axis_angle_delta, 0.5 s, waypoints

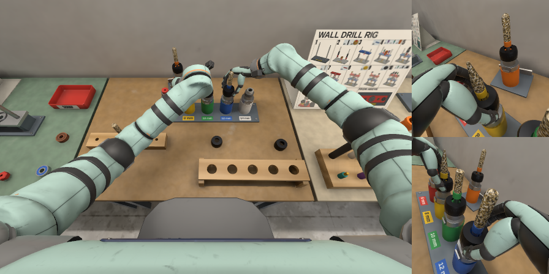R 576 -91 927, -27 38 -88, 81 59 0, 40, tips 12 13 105, 20 65 106, 5 65 105. L 573 76 929, 44 -18 -88, -38 -93 0, 42, tips 12 -10 105, 20 -64 106, 5 -66 105. Base. Head 0 56. Camera 107 -1 1395, 48 0 -87, 0 -100 0

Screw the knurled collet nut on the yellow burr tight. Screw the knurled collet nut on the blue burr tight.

right position: -0.3 0.0 -0.2; rotation: -0.01 0.01 -1.00 46.8; gripper: 2.5; thumb: 0.1 1.5 -0.2; index: 0.0 -0.7 -0.1; middle: 0.0 -0.7 -0.2
left position: 0.2 0.1 -0.2; rotation: 0.00 0.01 -1.00 48.9; gripper: 2.4; thumb: 0.1 -1.6 -0.2; index: -0.1 0.9 -0.2; middle: 0.0 0.8 -0.2
base: 0.0 0.0 0.0
